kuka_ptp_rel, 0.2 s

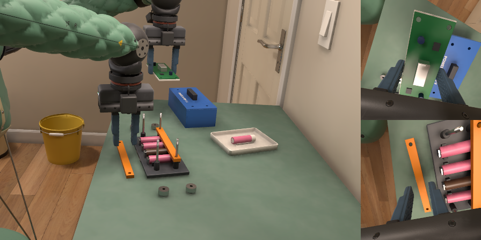R joints -47 130 52 123 111 -74 -51, 627 -230 51, 0 0 -100, 92 39 0, 28. L joints 111 39 -93 114 -71 93 8, 657 80 133, 0 0 -100, 92 39 0, 57. Torso joints 454. Camera 811 -984 416, -8 92 -38, 99 11 7

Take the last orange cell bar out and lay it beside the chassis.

R: PTP_REL {A1 -0.33, A2 1.14, A3 1.76, A4 -2.33, A5 1.49, A6 -1.43, A7 -0.86}
L: PTP_REL {A1 -0.05, A2 -0.01, A3 -0.03, A4 -0.06, A5 -0.03, A6 -0.02, A7 -0.05}
L: GRIP(54.7)
